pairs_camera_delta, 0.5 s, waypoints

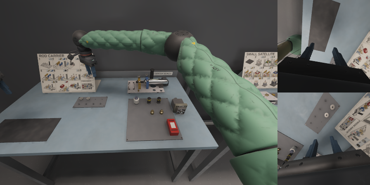R -307 -122 708, 0 78 62, -81 -37 46, 41. L -633 19 495, 0 79 62, -6 -62 78, 62. Base. Head 0 38. Camera 540, 1 -79 -62

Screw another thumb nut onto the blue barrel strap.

R: position x=-63 y=+44 z=-11 rotation rx=+0.0 ry=-29.9 rz=-23.3 | L: position x=+0 y=+0 z=+0 | base forward=+0 left=+0 turn_left=+0.0
